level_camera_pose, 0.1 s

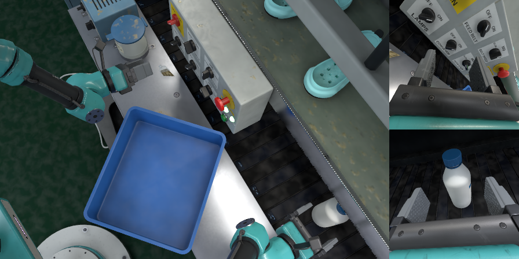R 314 966 92, 83 24 51, 52 0 -85, 94. L -160 911 539, 87 12 47, 41 -70 -58, 59. Camera 1117, -1 94 35, 100 1 0
R578741273583524551552500415094 L460728385587512547541430442059

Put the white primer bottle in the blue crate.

R582745274584522549551500414094
